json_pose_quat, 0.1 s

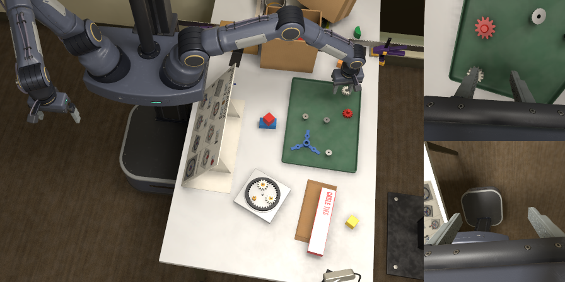R 408 -176 439, 0 0 -100, 0 -100 0, 110. L -13 771 91, 1 -1 -100, 22 -98 1, 52. Base. Camera 1100 454 1792, -44 -9 -90, -13 99 -4
{"right": {"position": [0.408, -0.176, 0.439], "rotation": [0.000, 1.000, 0.000, -0.001], "gripper": 0.110}, "left": {"position": [-0.013, 0.771, 0.091], "rotation": [0.004, 0.994, 0.110, 0.004], "gripper": 0.052}, "base": [0.000, 0.000, 0.000]}

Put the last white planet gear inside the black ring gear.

{"left": {"position": [-0.048, 0.795, 0.079], "rotation": [-0.001, 0.995, 0.099, 0.004]}}
